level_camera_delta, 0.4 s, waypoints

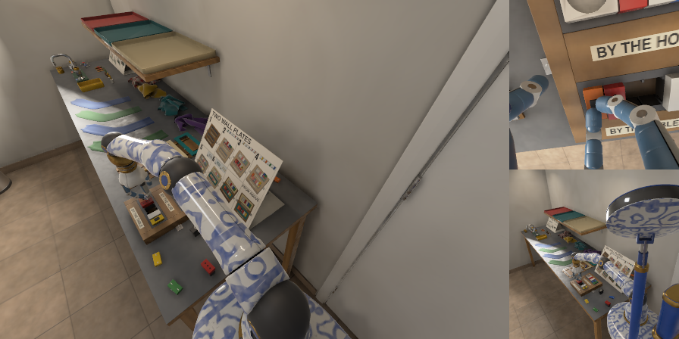R -429 683 548, 0 100 0, -1 0 -100, 37, tips 0 -63 147, 10 5 147, -5 2 144. Base. Head -39 45. Camera 743, 0 70 71, 100 0 0

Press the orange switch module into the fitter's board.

R499510501500500500506t500500500i493501498m489510507 B500500500
